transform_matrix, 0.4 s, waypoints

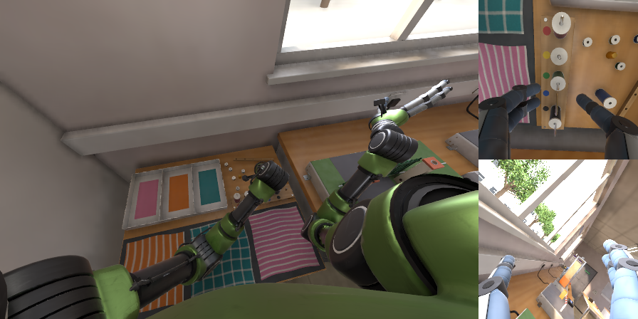R 463 -637 486, 49 -79 36, -68 -10 72, 126, tips 0 -75 146, 12 74 147, -12 74 147. L 397 -162 125, 0 0 -100, 100 1 0, 52, tips 0 35 145, 12 -34 146, -12 -34 146. Base. Head -10 55. Camera 104 -15 791, 56 -10 -82, -17 -98 0
right matrix: 0.536 -0.685 0.494 0.463 0.603 -0.099 -0.792 -0.637 0.591 0.722 0.360 0.486; gripper: 0.126; thumb: 0.000 -0.075 0.146; index: 0.012 0.074 0.147; middle: -0.012 0.074 0.147
left matrix: -0.007 1.000 -0.002 0.397 1.000 0.007 -0.001 -0.162 -0.001 -0.002 -1.000 0.125; gripper: 0.052; thumb: 0.000 0.035 0.145; index: 0.012 -0.034 0.146; middle: -0.012 -0.034 0.146
base: 0.000 0.000 0.000
head: -0.174 0.961

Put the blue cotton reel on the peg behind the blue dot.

right matrix: 0.536 -0.685 0.494 0.463 0.603 -0.099 -0.791 -0.636 0.591 0.722 0.361 0.487
left matrix: 0.002 1.000 -0.004 0.515 1.000 -0.002 0.002 -0.202 0.002 -0.004 -1.000 0.118; thumb: 0.000 0.036 0.145; index: 0.012 -0.033 0.146
